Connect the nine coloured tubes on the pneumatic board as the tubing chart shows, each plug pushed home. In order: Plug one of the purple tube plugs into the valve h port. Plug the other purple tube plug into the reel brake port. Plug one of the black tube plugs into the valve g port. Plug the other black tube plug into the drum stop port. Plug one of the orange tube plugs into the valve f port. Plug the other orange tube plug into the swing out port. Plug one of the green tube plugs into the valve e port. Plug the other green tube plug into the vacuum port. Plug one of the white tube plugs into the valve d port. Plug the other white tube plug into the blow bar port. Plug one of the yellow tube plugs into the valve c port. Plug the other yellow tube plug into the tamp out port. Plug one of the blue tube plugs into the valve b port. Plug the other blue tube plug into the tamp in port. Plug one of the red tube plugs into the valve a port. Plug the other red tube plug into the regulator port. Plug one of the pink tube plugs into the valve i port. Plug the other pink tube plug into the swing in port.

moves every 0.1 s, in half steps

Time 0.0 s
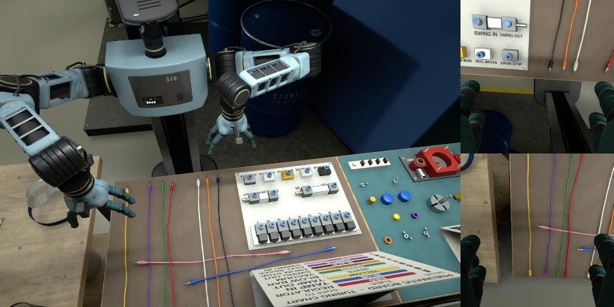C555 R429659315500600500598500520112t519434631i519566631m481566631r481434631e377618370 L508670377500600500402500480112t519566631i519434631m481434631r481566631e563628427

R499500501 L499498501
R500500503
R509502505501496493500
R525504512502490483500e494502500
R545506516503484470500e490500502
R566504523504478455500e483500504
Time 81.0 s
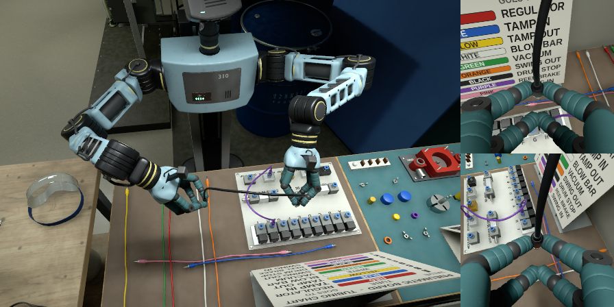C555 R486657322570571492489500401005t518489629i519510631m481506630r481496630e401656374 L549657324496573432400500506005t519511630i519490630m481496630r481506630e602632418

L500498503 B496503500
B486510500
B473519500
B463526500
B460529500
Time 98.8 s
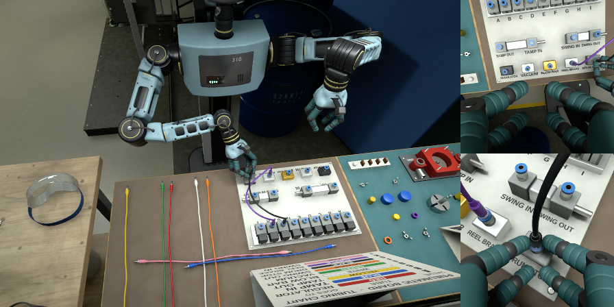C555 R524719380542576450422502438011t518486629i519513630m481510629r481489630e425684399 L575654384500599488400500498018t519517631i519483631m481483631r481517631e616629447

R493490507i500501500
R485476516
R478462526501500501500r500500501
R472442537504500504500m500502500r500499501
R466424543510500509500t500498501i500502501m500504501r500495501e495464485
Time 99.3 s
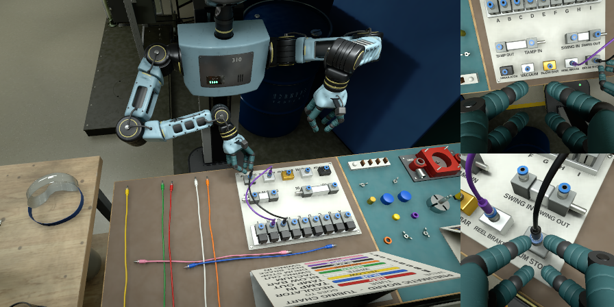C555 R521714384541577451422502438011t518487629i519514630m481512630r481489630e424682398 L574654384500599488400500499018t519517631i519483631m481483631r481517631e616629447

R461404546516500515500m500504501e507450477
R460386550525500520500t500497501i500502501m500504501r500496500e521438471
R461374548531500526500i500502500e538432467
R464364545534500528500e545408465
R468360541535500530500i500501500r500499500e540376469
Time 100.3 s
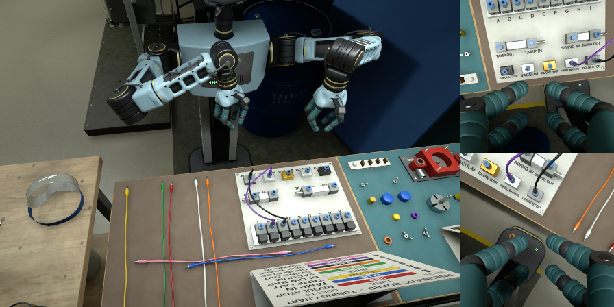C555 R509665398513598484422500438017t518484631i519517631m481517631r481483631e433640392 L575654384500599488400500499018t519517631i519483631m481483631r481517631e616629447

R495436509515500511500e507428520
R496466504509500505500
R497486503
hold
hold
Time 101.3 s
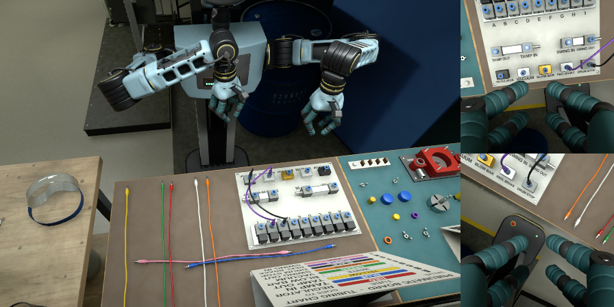C555 R503657394507599490422500438017t518484631i519517631m481517631r481483631e429631390 L569654379500599488400500498018t519517631i519483631m481483631r481517631e611629442

B532456500
B533455500
B529460500
B522470500
B512483500
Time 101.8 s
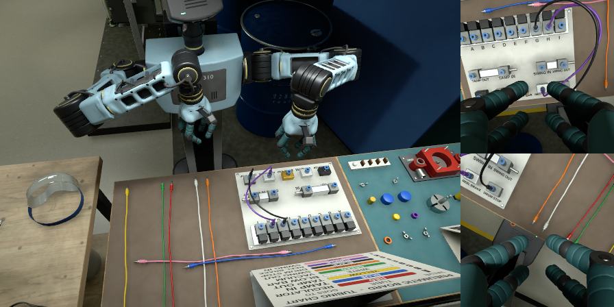C555 R483657375508599491422501438017t518484631i519517631m481517631r481483631e411631372 L550654360501599488400501499018t519517631i519483631m481483631r481517631e593629425

hold
hold
hold
hold
hold
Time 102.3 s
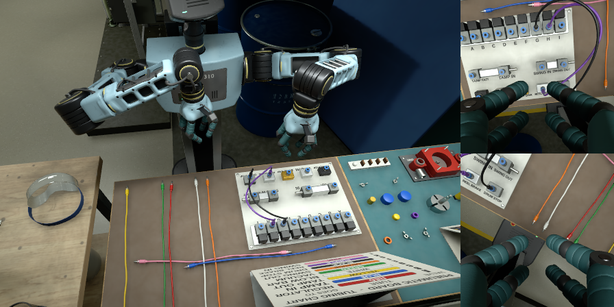C555 R484657376508599491422500438017t518484631i519517631m481517631r481483631e410631371 L551654361500599488400500498018t519517631i519483631m481483631r481517631e592629424

hold
hold
hold
hold
hold
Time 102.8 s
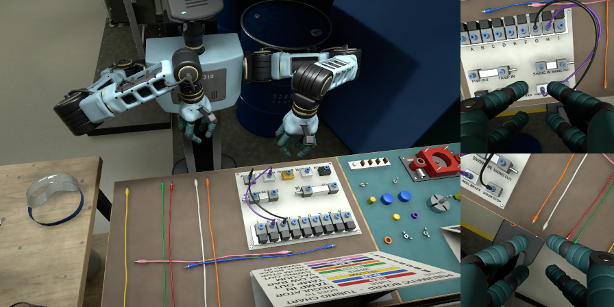C555 R484657376508599491422500438017t518484631i519517631m481517631r481483631e410631371 L550654361500599488400500498018t519517631i519483631m481483631r481517631e592629423

hold
R484502496499494499500e479496505 L480500501503500500500
R470504491500488497500e458494510 L461500505506500500500
R445506483500476494500e424494520 L425502505514500499500
R422508472500466492500e403508525 L394504506520500499500
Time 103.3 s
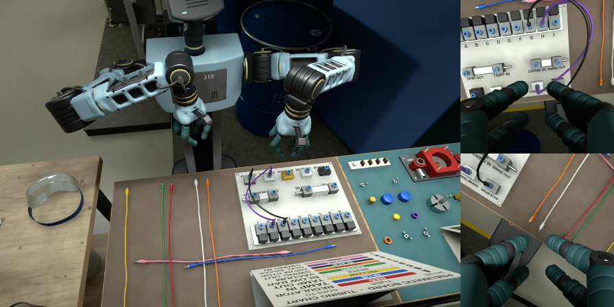C555 R479658374510599491427501432017t518484631i519517631m481517631r481483631e404630372 L544654361500600492400500499018t519517631i519483631m481483631r481517631e590628421

R405512464498458490500 L369506504525502499500
R396514459497454489500 L354506505527502500500e412462425
R393516459497450489500 L352508505528502502500e399458429
R393516459498450490500 L350508506528500502500e388464433
R395516458498450490500 L353508506528500502500e382478433
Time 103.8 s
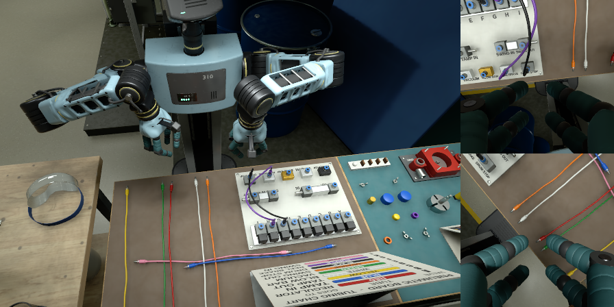C555 R459661365521598495453505412017t518484631i519517631m481517631r481483631e382638379 L515656361501599512400501499018t519517631i519483631m481483631r481517631e572620406

R396514456498450490500 L356514506527500500500e378494434
R396516456498450490500 L371532504527500500500e388512441
R399516456497450489500 L390554505526500502500e406528449
R402516456497450489500 L420586505524500503500e433544455
R409516460497450489500 L445612504524500503500
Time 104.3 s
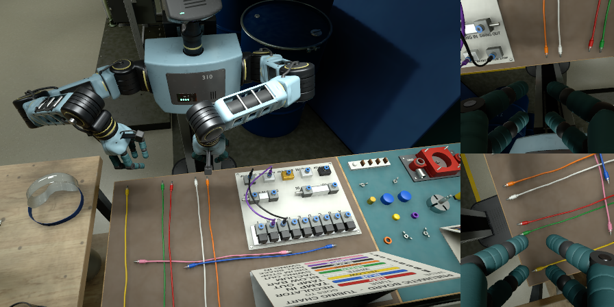C555 R438664356530595502487507401017t518484631i519517631m481517631r481483631e367647390 L492665362501595530400501500018t519517631i519483631m481483631r481517631e551622394

R426520465498450490500 L462630503523500502500
R446526473498450490500 L469640501523500502500
R469532480497450492500 L472642501521502500500
R485536486495450490500 L473642503520502502500
R497538492497450489500 L478634507517500502500
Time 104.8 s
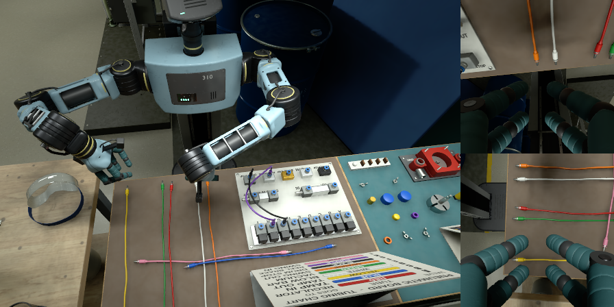C555 R429670350534593512522505403017t518484631i519517631m481517631r481483631e363652394 L485693362501589546400501501018t519517631i519483631m481483631r481517631e544637387

R501538493497450489500 L483626509513500501500
R505536494498452490500 L489614512507500501500
R505534494498454490500 L496598513e486544492
R506528497497462492500 L499576513
R504522498498472493500 L502554513
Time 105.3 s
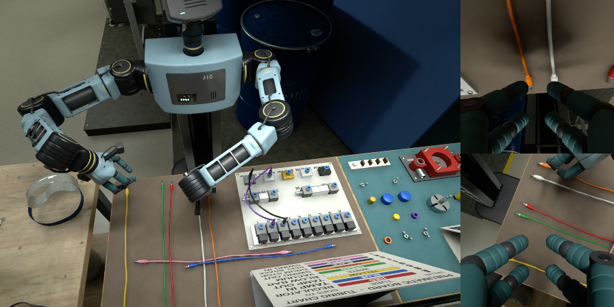C555 R430677349535591522552501414017t518484631i519517631m481517631r481483631e365655392 L483714364501587550400500501018t519517631i519483631m481483631r481517631e540649384

L502530510
L502514507500500500500
R503500503
hold
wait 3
R504498504 L504498501
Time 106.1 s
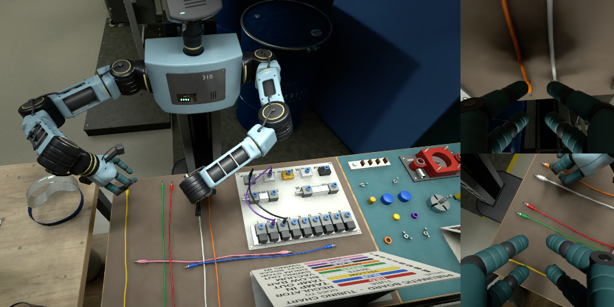C555 R430678349536590524555500417017t518484631i519517631m481517631r481483631e365656391 L483717365501587550400500501018t519517631i519483631m481483631r481517631e540651384

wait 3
R503498503
hold
hold
L518516519500492500500t500496500i500505500m500505500r500496500
L531532534500486500500
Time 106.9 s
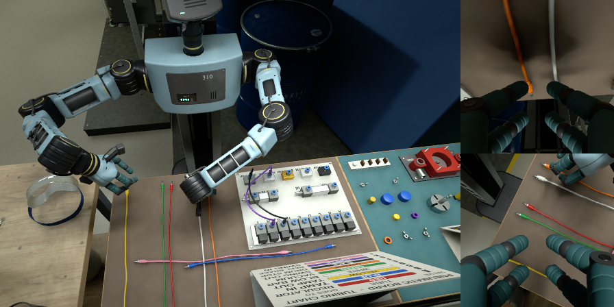C555 R430678349536590524555500417017t518484631i519517631m481517631r481483631e365656391 L484717365501587550400500500016t519516631i519484631m481484631r481516631e541651384

L532546543500480500500t500496500i500505500m500505500r500496500
L519546539499482501500t500499500i500502500m500501500r500499500
L506536532500486500500t500494498i500510496m500510496r500491496
L500524527t500498500i500501500m500502500r500498500
L498510523t500495498i500508497m500508497r500492497
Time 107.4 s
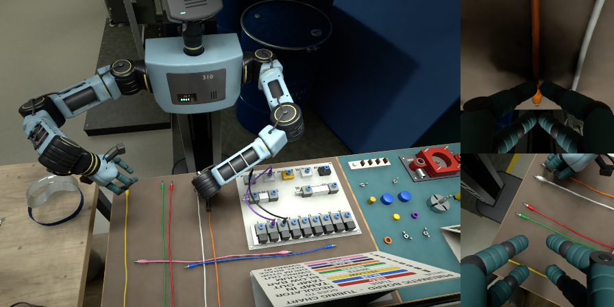C555 R431678349536590524555500417017t518484631i519517631m481517631r481483631e365656391 L487725372495587550401501490001t519510630i519493629m481492629r481509629e550653385

L500504521t500501501i500497502m500497502r500502502
L500500527t500497499i500505498m500505498r500496498
L500500533t500503501i500497501m500497501r500503501
L498498547t500501501i500496501m500497501r500502501
L495498558
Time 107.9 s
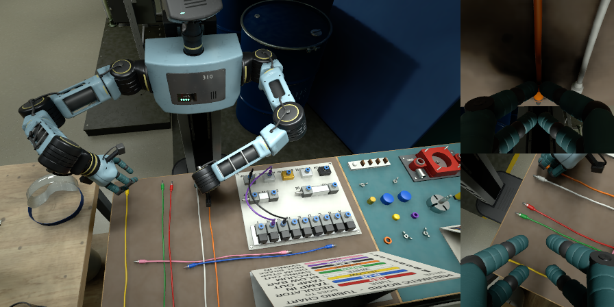C555 R431678349536590524555500417017t518484631i519517631m481517631r481483631e365656391 L486726377495587550401501489002t519510630i519492630m481492630r481509630e552652386

L496498567t500501501i500499501m500499501
L496500570t500497498i500506498m500506498r500495498
L497500560t500497498i500506498m500505498r500496498
L496500548501500501500t500498499r500497499
L498498528509500502500
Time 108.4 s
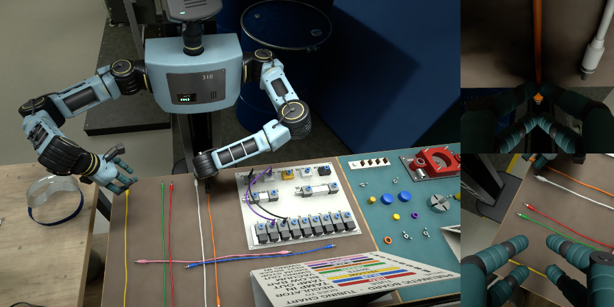C555 R431678349536590524555500417017t518484631i519517631m481517631r481483631e365656391 L485726389495587549401500489000t519509630i519494630m481494630r481507629e555651387

L501498514517500502500
L501498501527500503500t500501500i500499500m500499500r500501500
L503498497531500504500t500505501i500493501m500493501r500506501
L501498496534500504500t500508501i500489501m500490501r500509501
L503498497531500504500m500491501r500508501
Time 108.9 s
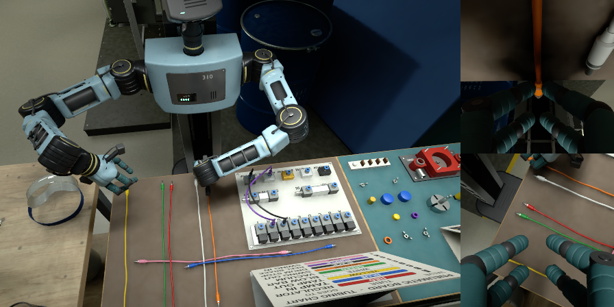C555 R431678349536590524555500417017t518484631i519517631m481517631r481483631e365656391 L485725390493577563401500489009t519513631i519489630m481488630r481512630e554656387

L501498499i500494501
hold
L501498501503500500500
hold
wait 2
L500502508
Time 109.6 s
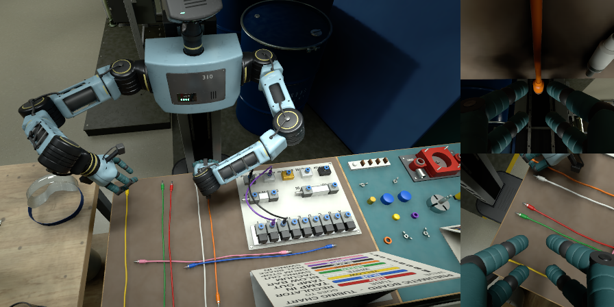C555 R431678349536590524555500417017t518484631i519517631m481517631r481483631e365656391 L485725390492571570401500489018t519517631i519483631m481483631r481517631e552659386

L499504516
L499508518
L499510516
hold
L500506506
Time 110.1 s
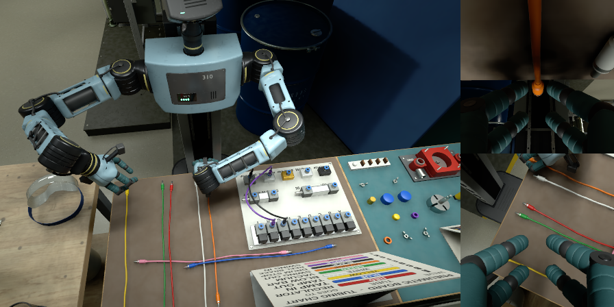C555 R431678349536590524555500417017t518484631i519517631m481517631r481483631e365656391 L484726392492571570401500489018t519517631i519483631m481483631r481517631e552660386

Le496498499
Lt500495500i500505500m500505500r500495500
hold
Lt500495500i500505500r500495500
Lt500495500i500505500m500505500r500495500
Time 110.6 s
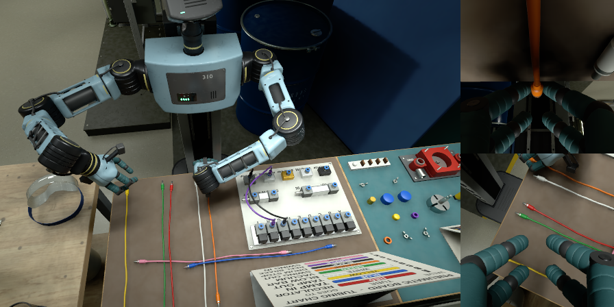C555 R431678349536590524555500417017t518484631i519517631m481517631r481483631e365655391 L484727392492571570401500489011t519513631i519486631m481487631r481513631e552660386

Lt500499500i500501500r500495500
Lm500505500r500495500
Lt500501499m500505500r500495500
Lm500505500r500496500
Lt500494498i500509497m500506497r500494497
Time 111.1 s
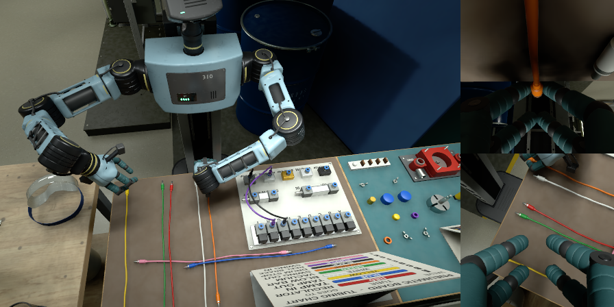C555 R431678349536590524555500417017t518484631i519517631m481517631r481483631e365655391 L484727392493571570401500489010t518513631i519486632m481493631r481507631e552660386

Lt500485494i500522489m500519489r500481489
Lt500477488i500534479m500530479r500470478
Lt500482491i500529483m500524484r500475483
Lt500489495i500520490m500516491r500484491
Lt500490496i500518491m500514492r500486492
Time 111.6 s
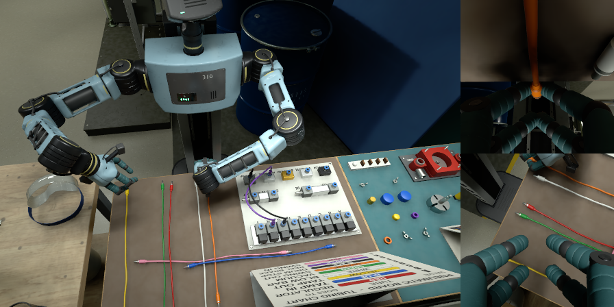C555 R431678349536590524555500417017t518484631i519517631m481517631r481483631e365655391 L484727392492571570401500489006t518510630i519488631m481495630r481505630e552660386

hold
hold
Lt500495498i500509496m500507496r500492496
Lt500499500i500499500m500500501r500499500
Lt500502500i500498500m500498500r500502500
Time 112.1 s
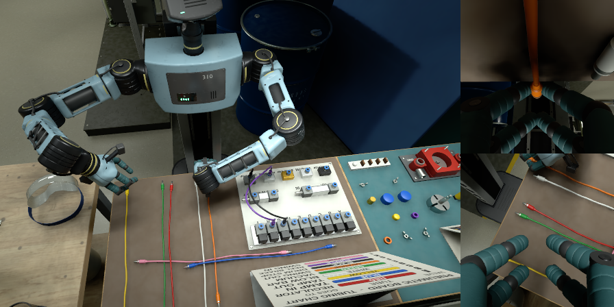C555 R431678349536590524555500417017t518484631i519517631m481517631r481483631e365655391 L484727392492571570401500489007t518511631i519487631m481494630r481505630e552660386

Lt500504500i500496500m500497500r500504500
hold
hold
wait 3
L502500504i500498501
L502500507
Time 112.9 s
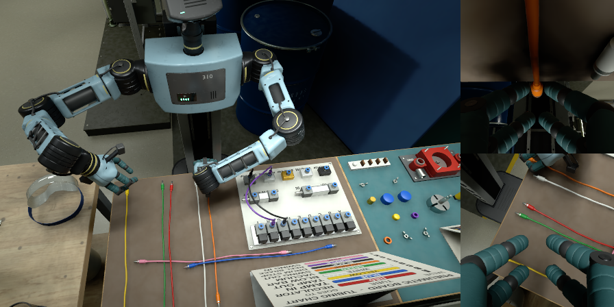C555 R431678349536590524555500417017t518484631i519517631m481517631r481483631e365655391 L484727392492571570401500489014t518515631i519485631m481490630r481510630e552660386

Li500497501
L502500504
Lt500498500i500498500
Lt500496501i500505500m500503501r500497501
Li500506500
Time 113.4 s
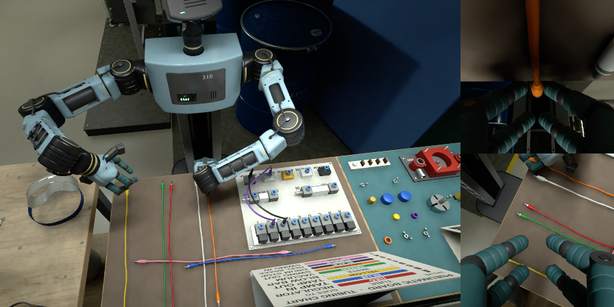C555 R431678349536590524555500417017t518484631i519517631m481517631r481483631e365655391 L484727393492571570401500489014t518513631i519483632m481491631r481509630e552660386

Lt500495500i500506499m500504500r500496500
Lt500498499m500504500r500496500
Lt500492496i500513494m500511494r500489494
Lt500484492i500525487m500522487r500478487
Lt500482491i500528485m500525484r500475484
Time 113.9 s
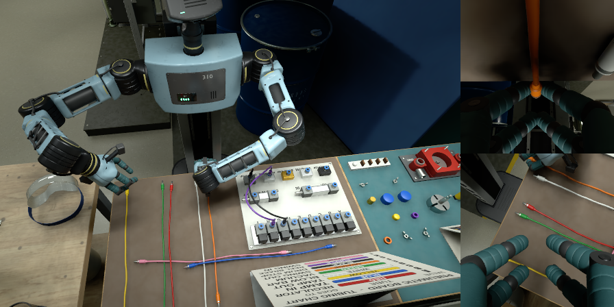C555 R431678349536590524555500417017t518484631i519517631m481517631r481483631e365655391 L484727393492571570401500489006t518510631i519487631m481495631r481505630e552660386

Lt500489495i500519491m500516491r500484491
Li500518492m500515492r500485492
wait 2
Lt500495498i500509496m500508496r500492496
Lt500501500i500501500m500501500r500499500
Lt500497499i500507498m500506498r500495498
Lt500487494i500521490m500520489r500481489
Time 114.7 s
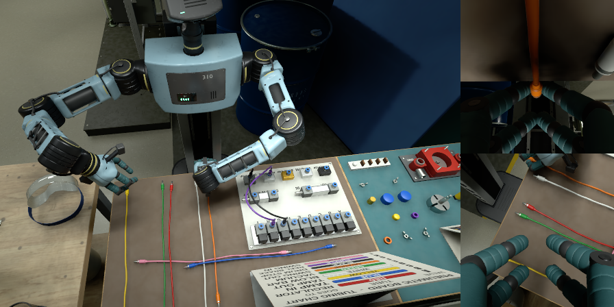C555 R431678349536590524555500417017t518484631i519517631m481517631r481483631e365655391 L484727393492571570401500489008t518511631i519487631m481494631r481506631e552660386

Lt500478488i500533480m500531479r500469479
Lt500476486i500535476m500533475r500467475
hold
Lt500478487
Li500535477
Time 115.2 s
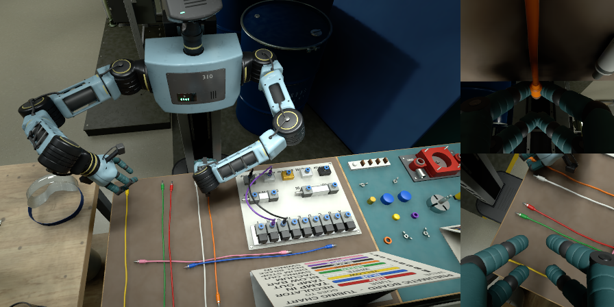C555 R431678349536590524555500417017t518484631i519517631m481517631r481483631e365655391 L484727393492571570401500489005t518509630i519488631m481495630r481505630e552660386

hold
hold
R506500505499504504500 L501490501497502500500
R510502507498510509500 L503478500492504500500
R518504513496522513500 L501456499484506499500
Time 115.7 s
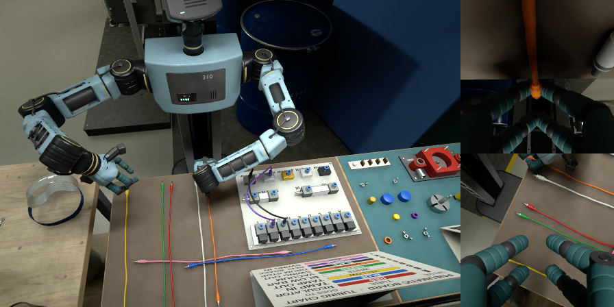C555 R431678349534591523554501416017t518484631i519517631m481517631r481483631e365655391 L484726393493572569401500490005t518509630i519488631m481495630r481505630e553659386

R525506517494532519500 L501436496477508498500
R531508523493540523500 L497412489472508498500
R534510523493546526500 L495392482469508499500
R535510524493548526500 L490378472469506499500e499412510
R538512524493548526500e516486482 L487372467470506500500e489412512
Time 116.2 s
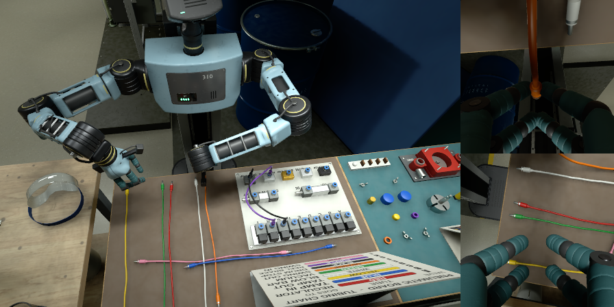C555 R436680352524596511529503404017t518484631i519517631m481517631r481483631e366654390 L484709389497584555400500495005t518509630i519488631m481495630r481505630e554645387

R536510522491546524500 L483368463473504500500
R535510521491542524500 L481366461473504500500
R529508519494536519500 L481364461474504498500
R522506515495526514500 L481364461476504500500
R515502511498516509500 L481364461476502500500
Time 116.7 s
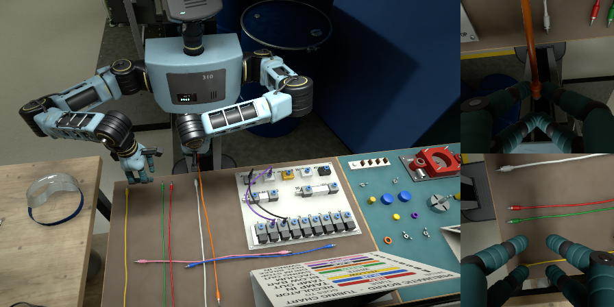C555 R442683356511599501501500400017t518484631i519517631m481517631r481483631e370652386 L480682380499593538400500498005t518509630i519488631m481495630r481505630e551629391

R507500507 L480366460475502501500
L480366460473502500500e457436526
L480366460473504500500e450438528
L483366460473504500500e443440529
L483364460475504501500e438448530
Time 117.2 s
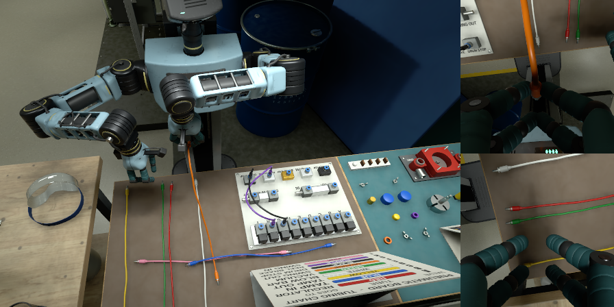C555 R443683356509600500498500400017t518484631i519517631m481517631r481483631e371652385 L476655371500598521400500500005t518509630i519488631m481495630r481505630e542617396

L483366460475502501500e429450533
L483370460475502501500e420448543
L489390468476504500500e431454543
L496418478476504500500
L510464495479506500500
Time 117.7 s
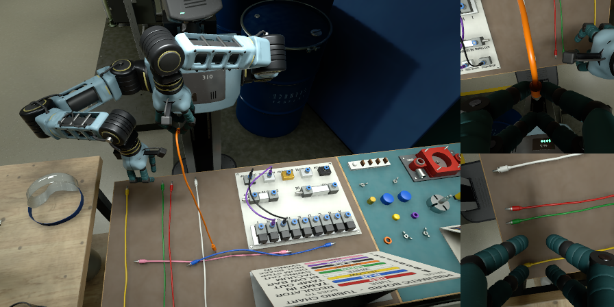C555 R443683356509600500498500400017t518484631i519517631m481517631r481483631e371652385 L473631363500600504400500502005t518509630i519488631m481495630r481505630e529607403

L526508510483508501500
L547548529489510500500
L564570545492512500500
L582572556493512502500
L596560564493512502500t500479489i500535476
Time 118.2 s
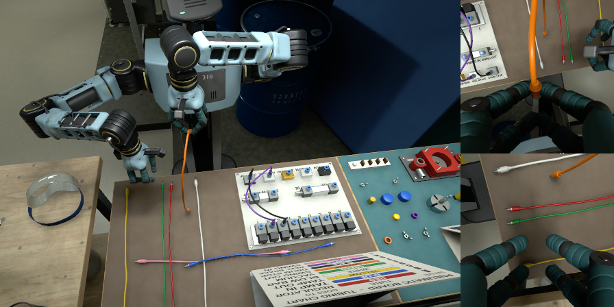C555 R443683356509600500498500400017t518484631i519517631m481517631r481483631e371652385 L481639368500600495400500509005t518509630i519488631m481495630r481505630e546606405

L612540567493512502500
L623522570494514500500e635522554
L632510569494514500500e630530565
R503498503 L636504571494514500500e626538575
R516500504 L636504571494514500500e620550580
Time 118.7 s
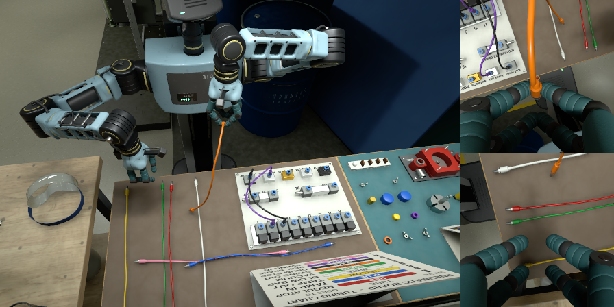C555 R443683356509600500498500400017t518484631i519517631m481517631r481483631e371652385 L505644381497599489402499518005t518509630i519488631m481495630r481505630e574611416

R531502504 L633504571496514499500e610558584
R561506504 L623504564497512500500e593560582
R585508505 L609502556497510500500
R606512505 L585500543499508499500
R616512506 L561500531499506499500
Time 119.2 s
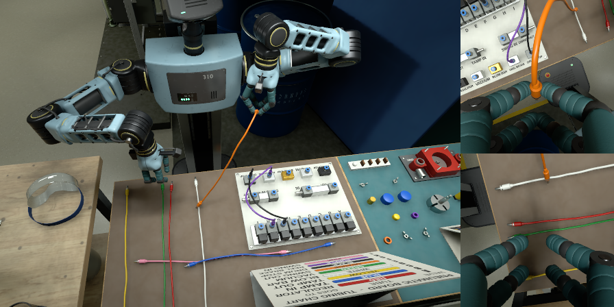C555 R455684357508600500498500400017t518484631i519517631m481517631r481483631e380651377 L528645393495599485403499526005t518509630i519488631m481495630r481505630e593623433

R622512506 L536500520
R622512506
R621512508e603492462
R612512508
R591510507
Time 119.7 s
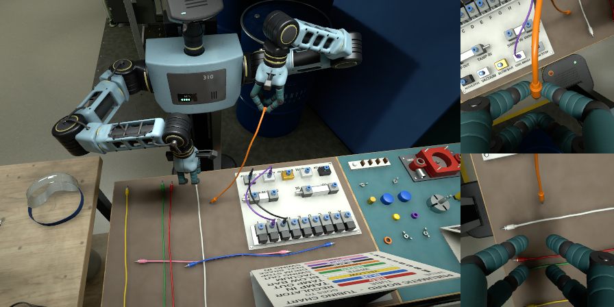C555 R479687358508600500498501400017t518484631i519517631m481517631r481483631e402650368 L533645395496599485404500528005t518509630i519488631m481495630r481505630e595626436

R568506506
R540502504
hold
hold
hold
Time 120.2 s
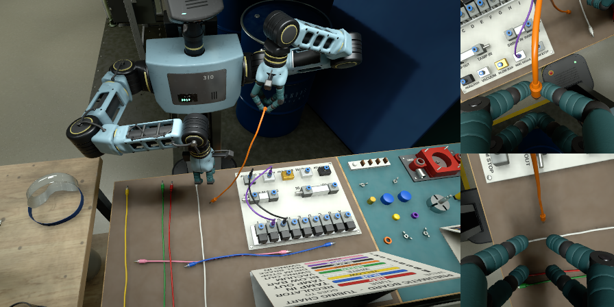C555 R488688358508600500498500400017t518484631i519517631m481517631r481483631e410650367 L533645396496599485404500528005t518509630i519488631m481495630r481505630e595626436

hold
hold
hold
hold
R494500500 L494500503
hold
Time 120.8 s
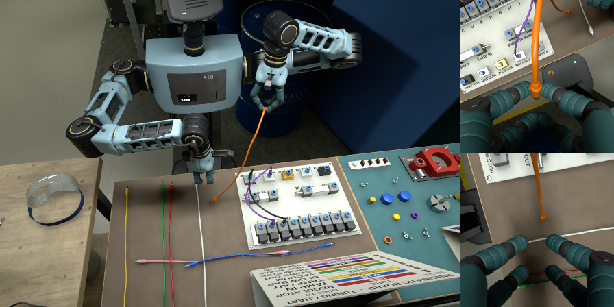C555 R488688358509600500498500400017t518484631i519517631m481517631r481483631e410650367 L533645396496599485404500528005t518509630i519488631m481495630r481505630e595626436

Li499536475
R496500502 L496498502
hold
hold
hold
R497514497501494499500
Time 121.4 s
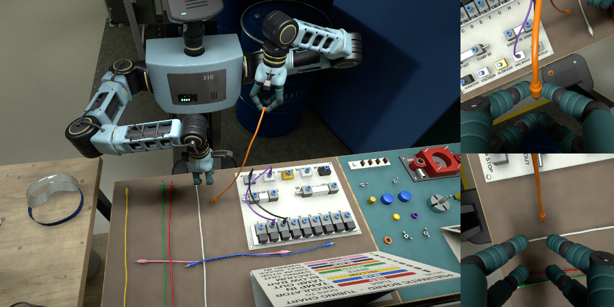C555 R488688358509600500498500400017t518484631i519517631m481517631r481483631e409650367 L533645396496599485404500528005t518509630i519488631m481495630r481505630e595625435

R498534490504484498500
R496568480507472498500
R496594472510462498500
R496608472510460498500
R499608477508466497500
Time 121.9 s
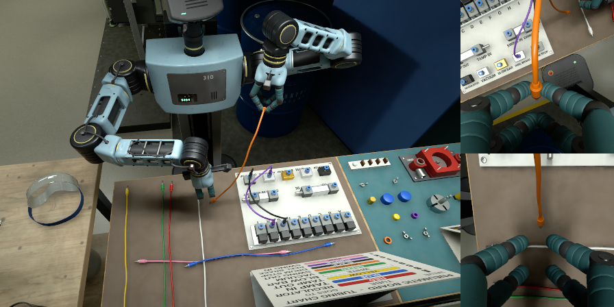C555 R488703354509599508519506402017t518484631i519517631m481517631r481483631e409658367 L533645395496599485404500528005t518509630i519488631m481495630r481505630e595625435

R500588489504478498500e503536503
R501564499501488499500
R500536503
hold
hold
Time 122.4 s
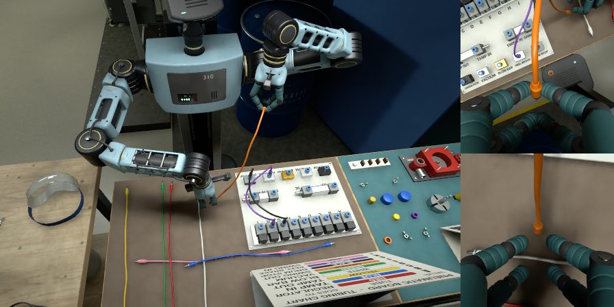C555 R488714353509599510526507404017t518484631i519517631m481517631r481483631e409663367 L533645396496599485404500528005t518509630i519488631m481495630r481505630e595625436

hold
hold
R500510503500500503500
R500526503499502504500
R502544504500502506500
R503554506500502506500
